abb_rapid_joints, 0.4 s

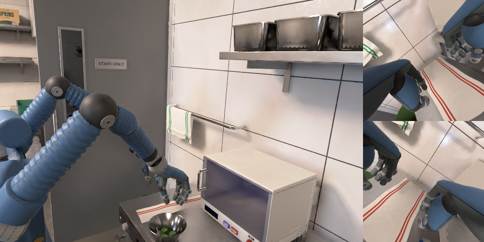R joints 147 17 27 111 90 32 -95, 699 -181 180, 0 0 -100, 100 -3 0, 24, tips 26 50 198, 37 100 199, 7 100 199, -22 100 194. L joints 152 -20 8 102 46 -12 -34, 714 40 180, 0 0 -100, -97 23 0, 24, tips 26 -50 198, 37 -100 200, 7 -100 200, -22 -101 193. Torso joints 88. Camera 90 -1157 859, 54 81 -23, 84 -54 4
T_ROB_R: MoveAbsJ [146.8,17.2,26.6,111.4,89.9,31.7,-95.3], vmax, fine, tool0;
T_ROB_R: g_MoveTo 24.1;
T_ROB_R: Set_thumb [26.3,49.7,197.8];
T_ROB_R: Set_index [37.0,99.6,199.4];
T_ROB_R: Set_middle [7.3,99.8,199.4];
T_ROB_R: Set_ring [-21.9,100.5,193.8];
T_ROB_L: MoveAbsJ [152.0,-19.9,7.8,102.4,45.9,-12.0,-34.3], vmax, fine, tool0;
T_ROB_L: g_MoveTo 24.1;
T_ROB_L: Set_thumb [26.3,-49.9,198.0];
T_ROB_L: Set_index [36.9,-99.5,199.8];
T_ROB_L: Set_middle [7.0,-100.2,199.7];
T_ROB_L: Set_ring [-21.8,-100.8,193.5];
Set_torso [88.3];

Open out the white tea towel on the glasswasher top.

T_ROB_R: MoveAbsJ [142.6,16.1,26.0,107.4,88.2,30.4,-94.9], vmax, fine, tool0;
T_ROB_R: g_MoveTo 24.6;
T_ROB_R: Set_thumb [26.1,49.8,197.8];
T_ROB_R: Set_index [36.9,100.5,199.3];
T_ROB_R: Set_middle [7.4,100.2,199.0];
T_ROB_L: MoveAbsJ [146.8,-20.0,6.7,97.8,42.3,-11.2,-30.7], vmax, fine, tool0;
T_ROB_L: g_MoveTo 24.4;
T_ROB_L: Set_thumb [26.1,-49.9,198.1];
T_ROB_L: Set_middle [7.1,-100.2,199.7];
T_ROB_L: Set_ring [-21.7,-100.9,193.6];
